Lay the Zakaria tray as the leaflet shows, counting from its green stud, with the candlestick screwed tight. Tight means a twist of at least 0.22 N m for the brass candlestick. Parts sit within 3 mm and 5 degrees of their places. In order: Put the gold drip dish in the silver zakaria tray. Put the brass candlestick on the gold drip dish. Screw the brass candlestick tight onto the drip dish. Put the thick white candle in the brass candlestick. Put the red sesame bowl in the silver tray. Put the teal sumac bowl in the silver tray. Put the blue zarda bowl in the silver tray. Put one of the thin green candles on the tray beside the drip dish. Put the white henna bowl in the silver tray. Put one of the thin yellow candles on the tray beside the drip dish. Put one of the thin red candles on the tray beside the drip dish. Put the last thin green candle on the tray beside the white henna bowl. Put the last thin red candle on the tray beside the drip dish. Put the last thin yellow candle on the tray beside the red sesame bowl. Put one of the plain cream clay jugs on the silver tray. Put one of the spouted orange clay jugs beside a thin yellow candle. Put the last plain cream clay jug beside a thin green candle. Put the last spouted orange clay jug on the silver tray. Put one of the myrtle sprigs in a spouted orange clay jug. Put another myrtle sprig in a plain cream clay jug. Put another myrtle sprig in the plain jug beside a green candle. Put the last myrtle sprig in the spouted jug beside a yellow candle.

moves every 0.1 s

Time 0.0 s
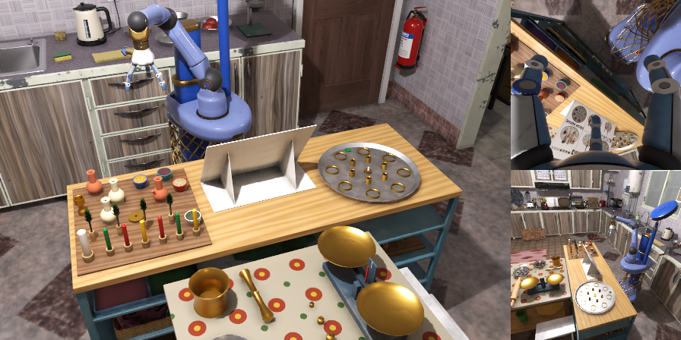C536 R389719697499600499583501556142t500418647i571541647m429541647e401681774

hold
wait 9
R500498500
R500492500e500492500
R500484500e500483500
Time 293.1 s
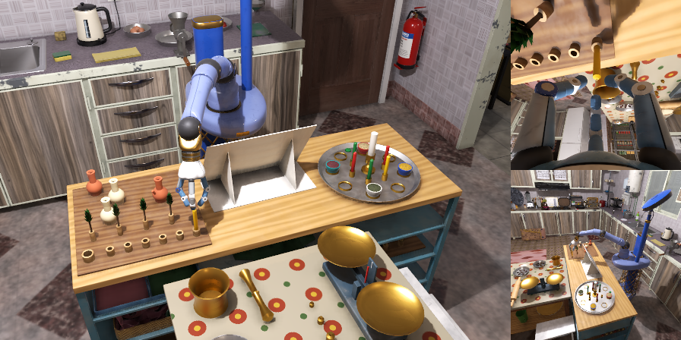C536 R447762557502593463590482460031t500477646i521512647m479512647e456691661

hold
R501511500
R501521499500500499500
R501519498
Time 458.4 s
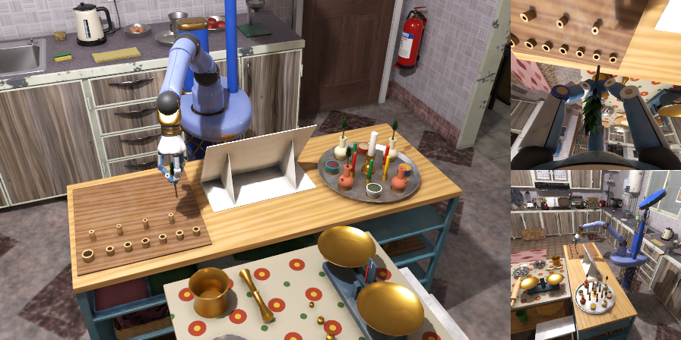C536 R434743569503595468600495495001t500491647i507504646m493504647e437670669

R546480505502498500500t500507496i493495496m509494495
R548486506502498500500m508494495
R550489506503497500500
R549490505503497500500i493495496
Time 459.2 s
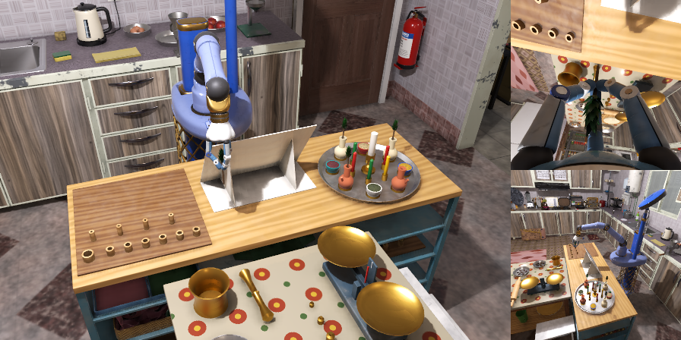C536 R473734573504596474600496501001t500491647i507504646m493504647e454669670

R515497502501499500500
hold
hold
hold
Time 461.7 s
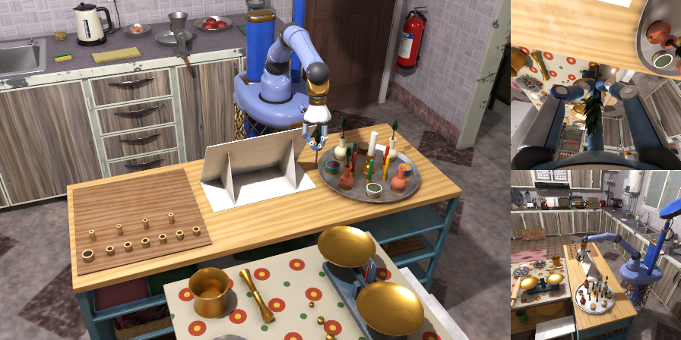C536 R555733601504597475600496502001t500491647i508504646m493504647e535670697

B500555500
B500553501
B500551501
B500547500
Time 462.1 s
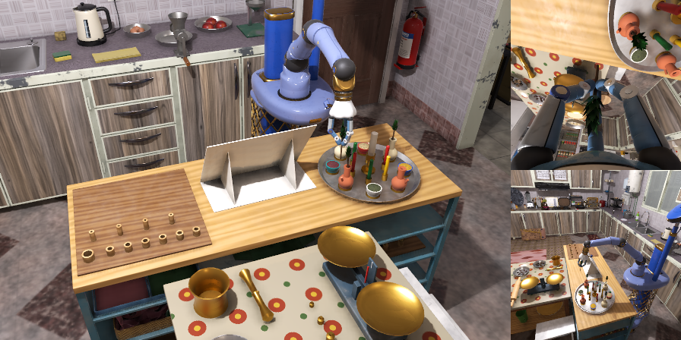C536 R577733609504597475600496502001t500491647i508504646m493504647e557670705

B500544500
B500541500
B499537500
B499532500
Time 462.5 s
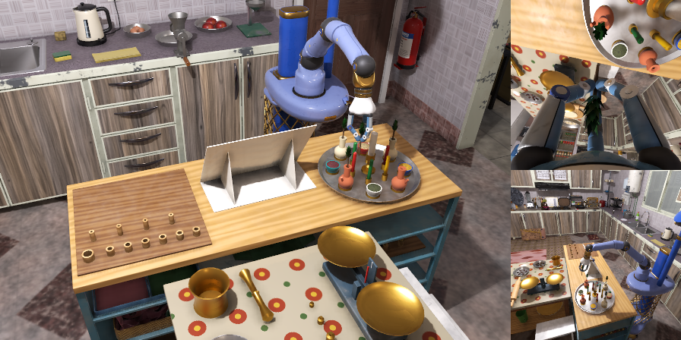C536 R594733615504597475600496502001t500491647i508504646m493504647e574670711

B500528500
B500522500
B500517500
B500511500
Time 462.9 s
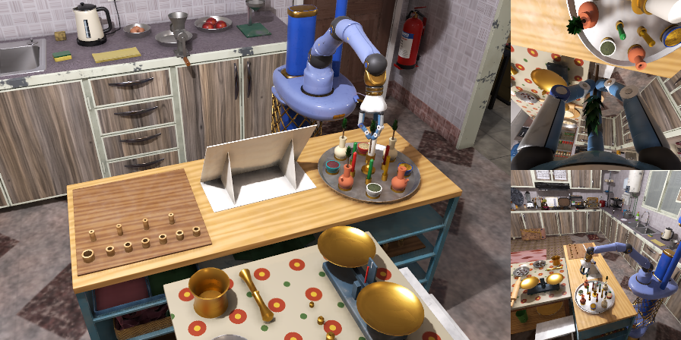C536 R603733618504597475600496502001t500491647i508504646m493504647e584670714

B500506500
Ri493495496m508494495
hold
hold
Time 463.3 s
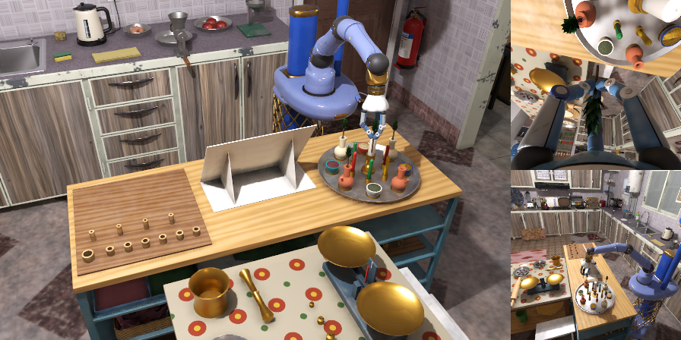C536 R604733619504597475600496502001t500491647i508504646m493504647e585670715

hold
R507501501
R516502502501499500500
R527504502
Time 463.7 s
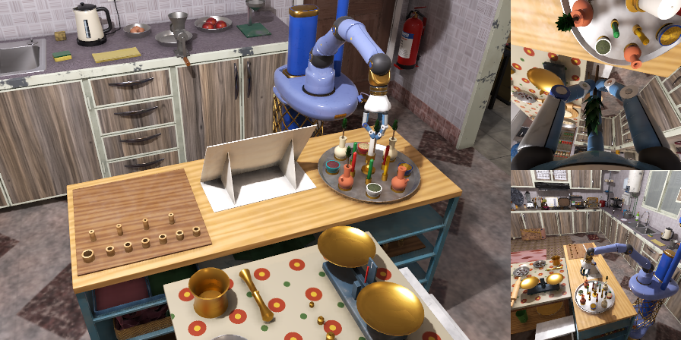C536 R608734619504597475600496502001t500491647i508504646m493504647e586671714

R536507503502498501500
R543513504503498501500
R548518504503497500500
R545524504503497500500
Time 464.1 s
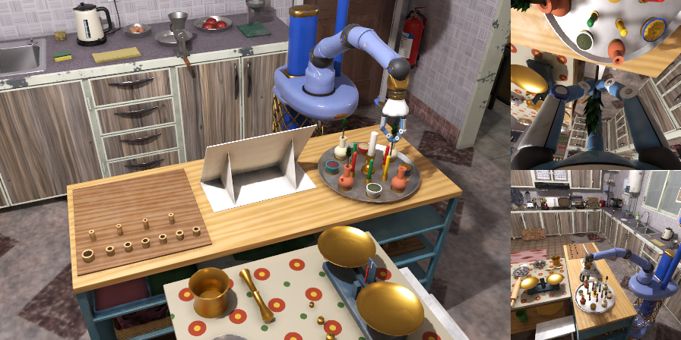C536 R626739620504598479600497505001t500491647i508504646m493504647e596678711

R538527504502498500500
R525527502501499500500
R513524501
R504516501
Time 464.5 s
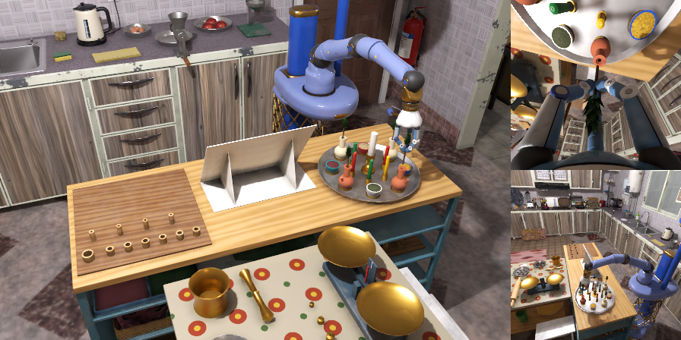C536 R637750622504598481600497507001t500491647i508504646m493504647e602686708

R501508501
R500502500
hold
hold
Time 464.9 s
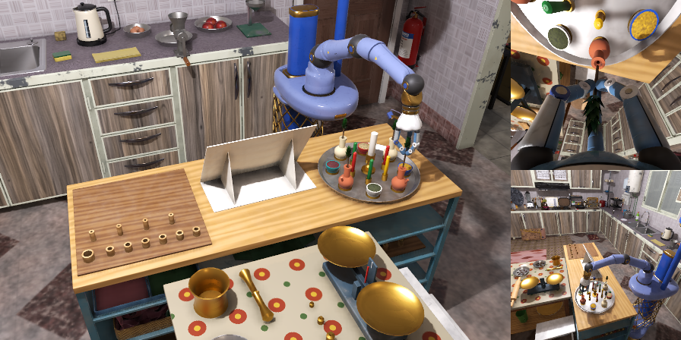C536 R638753622504598481600497507001t500491647i508504646m493504647e602686708

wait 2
R500500501
R499501502
R499502502499499500500
hold
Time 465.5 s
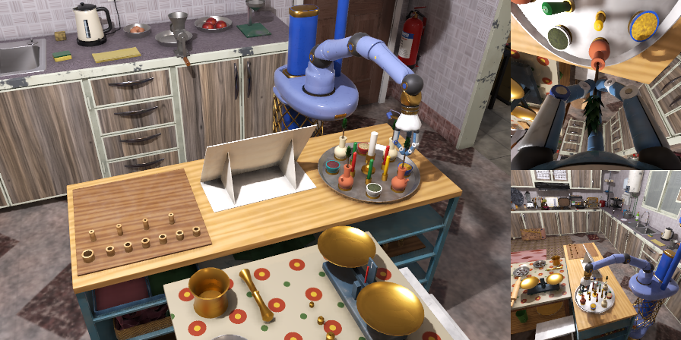C536 R638753622505598481600497508001t500491647i508504646m493504647e602684709

R500502500
R500504500
R500506500
R500505500
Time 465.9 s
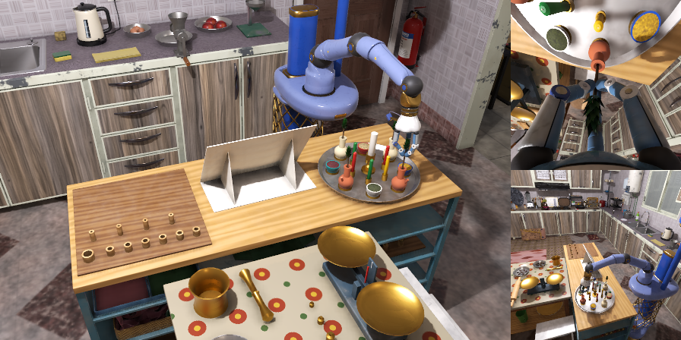C536 R638755622505598480600497508001t500491647i508504646m493504647e602684709

R500505500
R500505500
R500505500
R500505500
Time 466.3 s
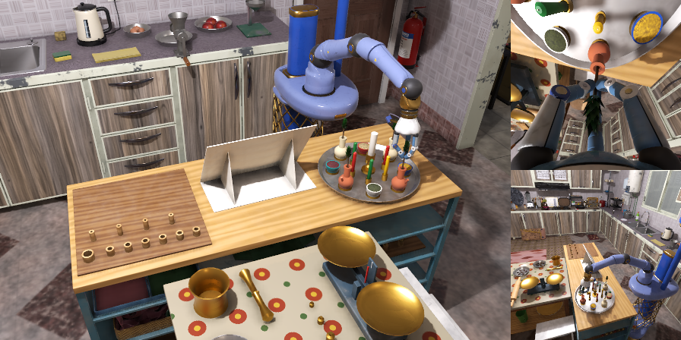C536 R638757622505598481600497508001t500491647i508504646m493504647e602685708

R500505500
R500504500
R500505501
R499505501
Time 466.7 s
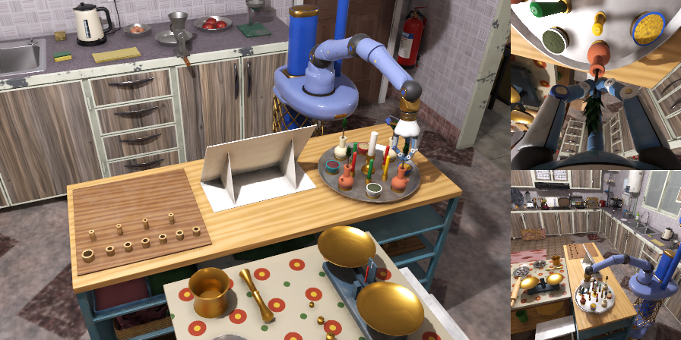C536 R638760622504598481600497508001t500491647i508504646m493504647e602685708

R499505500
R500504499
R500505500
R500505500
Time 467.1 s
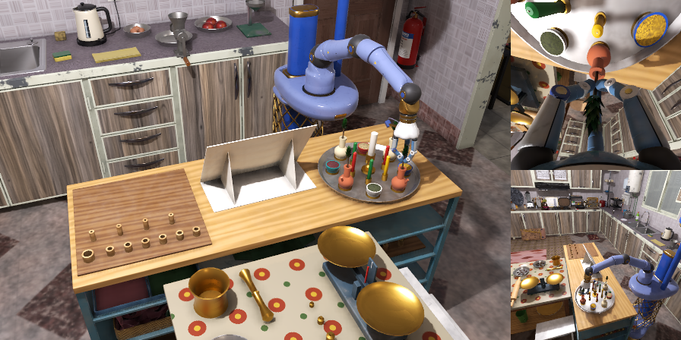C536 R638762622505598481600497508001t500491647i508504646m493504647e602686708

R500505500
R500505500
R500505501
R500505501
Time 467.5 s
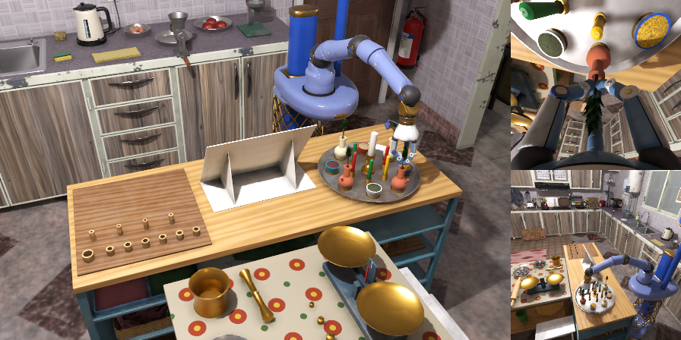C536 R638764622505598481600497508001t500491647i508504646m493504647e602686708

R500505500
R500505500
R500505500
R500500500t500508496i492494495m509493494
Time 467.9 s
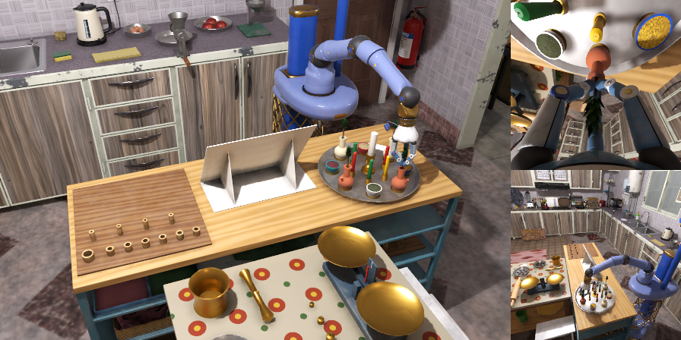C536 R638766622505598480600497508001t500491646i507504646m493504647e602687707

Rm510493494
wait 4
Rt500506497i493495496m508494495
Rt500502499i497498498m503498498
Rt500499500i501500500m499500500
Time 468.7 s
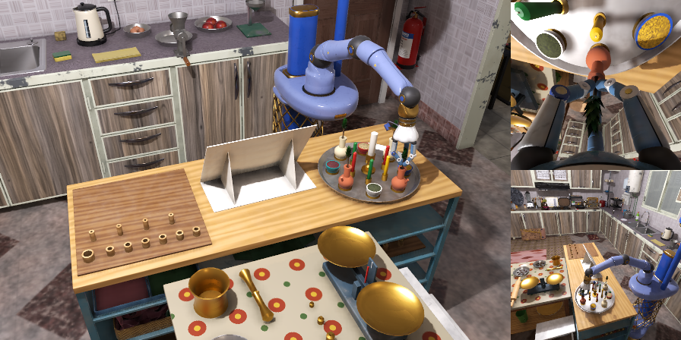C536 R638765622505598480600497508002t500490647i508504646m492504647e602687707

Rt500499500i501501500m499501500
Rt500498500i502501500m499501500
Rt500498500i502501500m498501500
Rt500495500i505503500m495503500
Rt500490500i509505500m491506499
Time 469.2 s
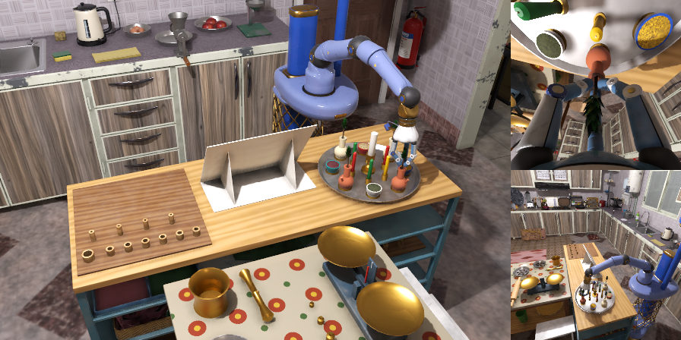C536 R638766622505598481600497508011t500486647i511506646m488506647e602687707

Rt500486500i513508500m487508499
Rt500483500i515509501m485509500
Rt500487500i513508500m487508500
hold
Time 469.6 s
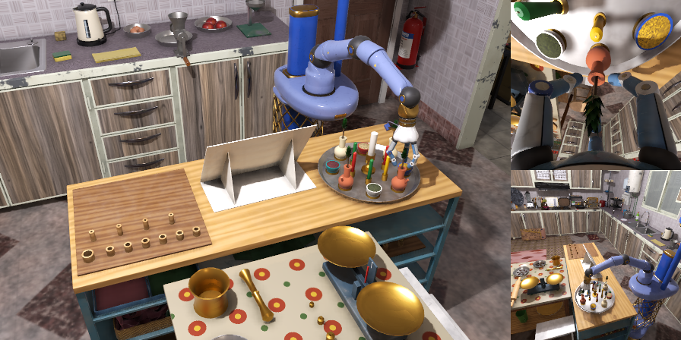C536 R638765622505598481600497508047t500468647i527516647m473515647e602687707

hold
hold
R500499500
R500494500
R500487500
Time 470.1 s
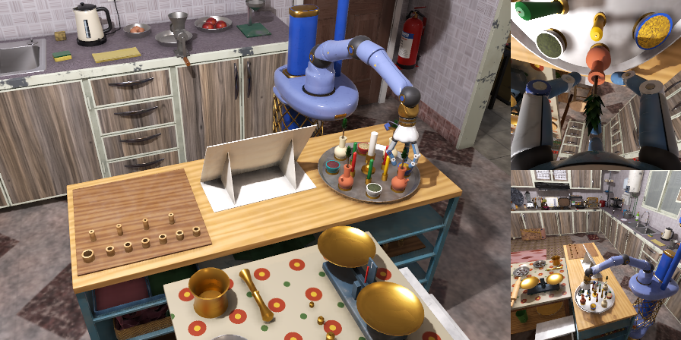C536 R638764622505598480600497508052t500466647i529517646m471517647e602687708

R500477501
R500469501
R498460504
R495457509
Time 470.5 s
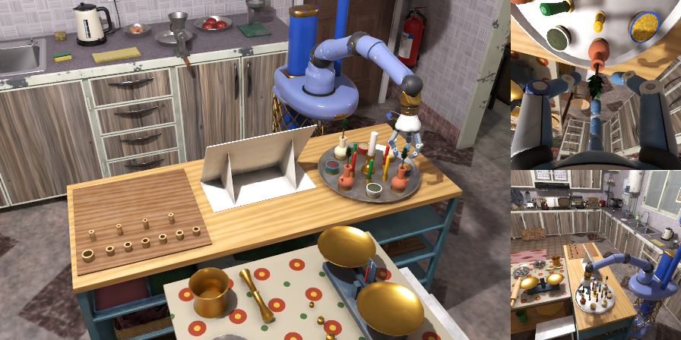C536 R637752623505598480600497508052t500466647i529517646m471517647e601683710

R488462521502501500500
R482473534504501501500
R478480541504500501500
R477483543504500501500
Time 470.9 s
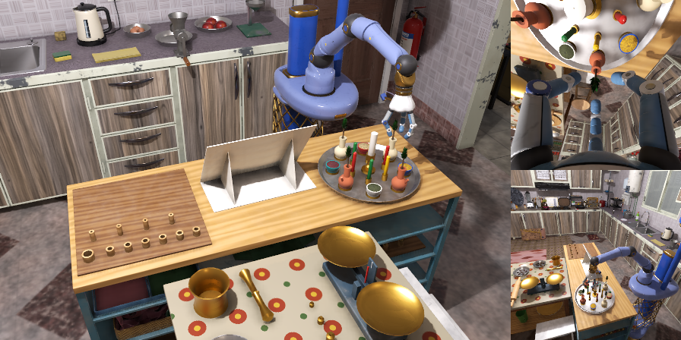C536 R631739636504599483600497507052t500466647i529517646m470517647e595667720

R478484543505500501500
R478486544505500501500
R477489544505500501500
R476491545505500502500
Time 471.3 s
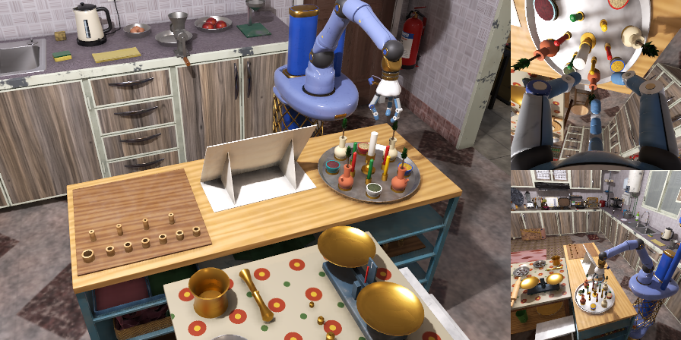C536 R622733655503599488600497507052t500466647i529517646m470517647e588653736

R476493545505500502500
R476495545506500501500
R476495546506500501500
R476496545505500502500
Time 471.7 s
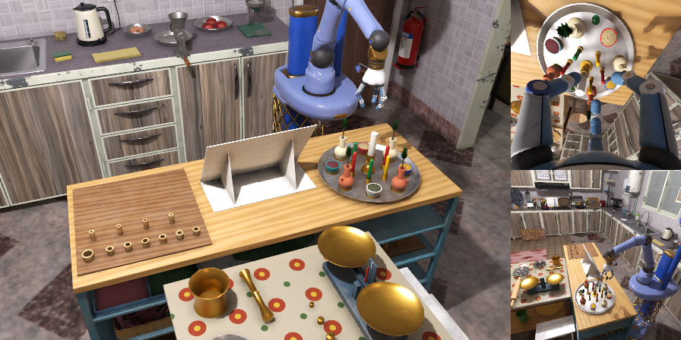C536 R611730674502600495600498507052t500466647i529517646m470517647e582645752

R480497539504500502500
R484497530504500501500
R489498520
R493499513502500501500
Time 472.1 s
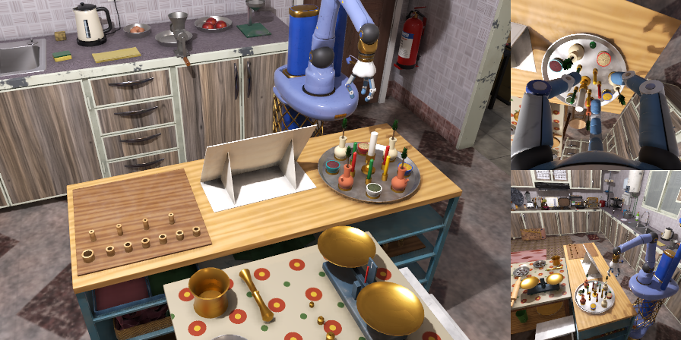C536 R604729688501600498600499507052t500466647i529517646m470517647e579642763

R497500506
R499500502
R499500500501500500500
hold
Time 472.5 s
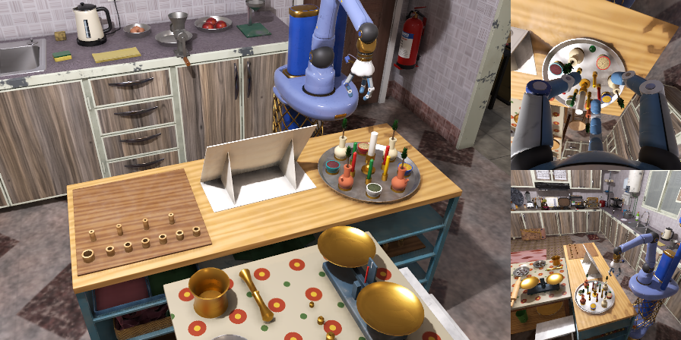C536 R603729690500600500600500507052t500466647i529517646m470517647e579642764

R500500500
hold
hold
hold
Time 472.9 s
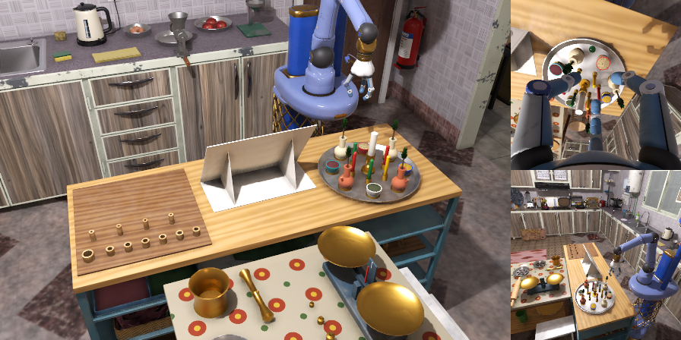C536 R604729690500600500600500507052t500466647i529517646m470517647e579642764

hold
hold
hold
hold
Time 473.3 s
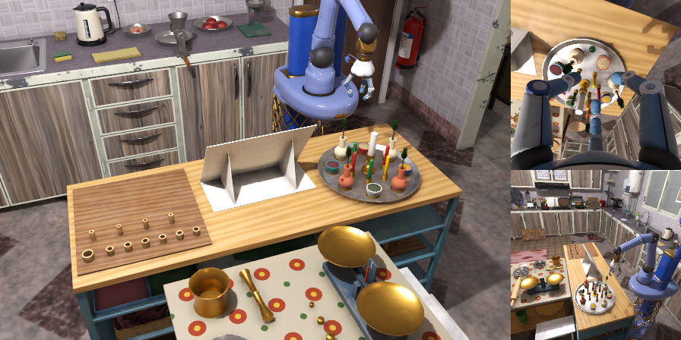C536 R604729690500600500600500507052t500466647i529517646m470517647e579642764

done
